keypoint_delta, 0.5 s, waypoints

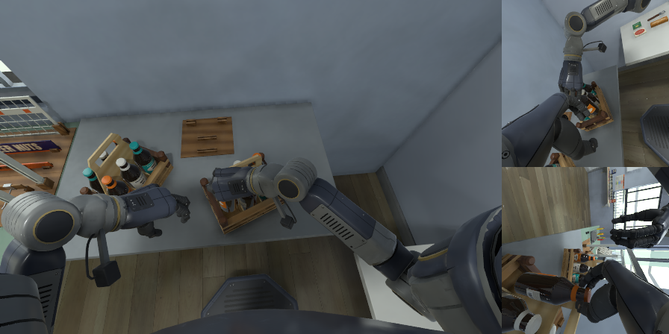R -69 582 288, -27 73 63, -92 0 -39, 19, tips 15 28 124, 23 64 126, 6 60 125, -10 43 56, -22 42 51. L -175 523 157, 0 100 -1, -79 0 -61, 42, tips 15 -18 124, 24 -75 125, 6 -75 125, -10 -41 66, -21 -40 60. Base. Head -6 60. Camera 855, 0 87 50, 100 0 0

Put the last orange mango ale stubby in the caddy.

R500512500487499494514499505t502524491i498483494m500493497r500500500l500500500 L500500500497500497504500503t500500500i500500500m500500500r500500499l500500500 B500500500 E500500
